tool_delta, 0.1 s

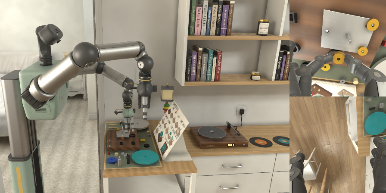R 8 501 1278, 0 100 0, -3 0 100, 126, tips 0 -75 145, 23 74 147, 0 74 147, -23 74 147. L -104 838 1826, 1 100 -1, -21 1 98, 19, tips 0 21 145, 23 -84 142, 0 -16 146, -23 -86 142. Base. Camera 954, 1 32 95, 100 -2 0

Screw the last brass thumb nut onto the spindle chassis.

R500500500 L521483500500500534486t500495499i500500500m500508498r500495496 B500500500
